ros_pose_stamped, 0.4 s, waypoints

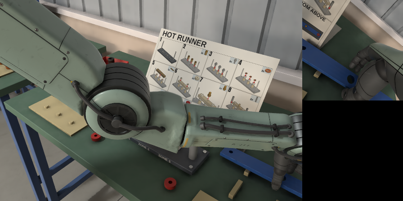R 772 -1 34, -1 0 -100, 80 61 0, 59, tips 19 17 149, 30 96 150, 8 95 150, -13 48 79. Base. Camera 341 -407 597, 16 81 -56, 98 -20 -1
pose: {position: {x: 0.7725, y: -0.0010, z: 0.0335}, orientation: {x: -0.444, y: -0.896, z: 0.000, w: 0.003}}
gripper: {position: 0.0590}
thumb: {thumb_x: 0.0194, thumb_y: 0.0172, thumb_z: 0.1486}
index: {index_x: 0.0303, index_y: 0.0958, index_z: 0.1502}
middle: {middle_x: 0.0082, middle_y: 0.0948, middle_z: 0.1500}
ring: {ring_x: -0.0132, ring_y: 0.0482, ring_z: 0.0793}
base: {forward: 0.0000, left: 0.0000, turn_left: 0.000}

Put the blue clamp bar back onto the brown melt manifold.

pose: {position: {x: 0.7736, y: -0.0013, z: 0.0274}, orientation: {x: -0.444, y: -0.896, z: -0.001, w: 0.001}}
gripper: {position: 0.0372}
thumb: {thumb_x: 0.0194, thumb_y: 0.0199, thumb_z: 0.1487}
index: {index_x: 0.0303, index_y: 0.0778, index_z: 0.1502}
middle: {middle_x: 0.0082, middle_y: 0.0781, middle_z: 0.1500}
ring: {ring_x: -0.0132, ring_y: 0.0481, ring_z: 0.0787}
